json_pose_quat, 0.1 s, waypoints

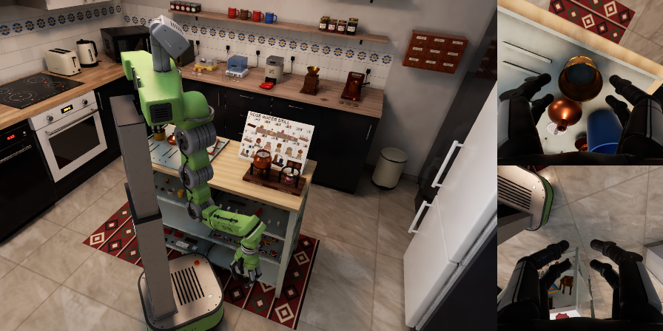R 151 -499 71, -9 -4 -100, 43 -90 0, 31, tips 18 -24 147, 18 23 146, -18 24 147, -18 -24 146. L 109 750 95, -1 0 -100, 45 89 0, 88, tips 18 52 147, 18 -52 147, -18 -52 147, -18 52 146. Base. Camera -207 -1132 1109, 39 72 -58, 90 -44 6
{"right": {"position": [0.151, -0.499, 0.071], "rotation": [0.010, 0.974, 0.221, -0.048], "gripper": 0.031, "thumb": [0.018, -0.024, 0.147], "index": [0.018, 0.023, 0.146], "middle": [-0.018, 0.024, 0.147], "ring": [-0.018, -0.024, 0.146]}, "left": {"position": [0.109, 0.750, 0.095], "rotation": [0.003, -0.232, -0.973, 0.002], "gripper": 0.088, "thumb": [0.018, 0.052, 0.147], "index": [0.018, -0.052, 0.147], "middle": [-0.018, -0.052, 0.147], "ring": [-0.018, 0.052, 0.146]}, "base": [0.000, 0.000, 0.000]}

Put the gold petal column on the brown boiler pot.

{"right": {"rotation": [0.012, 0.974, 0.221, -0.048], "gripper": 0.030, "thumb": [0.018, -0.022, 0.146]}, "left": {"position": [0.110, 0.750, 0.060], "rotation": [0.003, -0.233, -0.973, 0.001], "middle": [-0.018, -0.053, 0.147]}}
